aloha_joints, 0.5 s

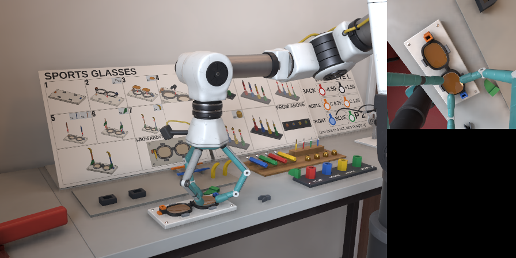R joints 60 8 -87 93 -121 90 -32, 358 131 -3, 0 0 -100, 45 -89 0, 35, tips 0 -23 166, 22 12 167, -22 11 167. Torso joints 411. Camera -278 584 369, 81 -54 -24, -55 -83 0
[1.050, 0.145, -1.522, 1.626, -2.103, 1.566, -0.566, 0.20, 0.000, -0.023, 0.166, 0.022, 0.012, 0.167, -0.022, 0.011, 0.167, 0.411]

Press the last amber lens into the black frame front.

[1.048, 0.146, -1.523, 1.624, -2.105, 1.563, -0.568, 0.26, 0.000, -0.029, 0.166, 0.026, 0.015, 0.167, -0.026, 0.014, 0.167, 0.411]
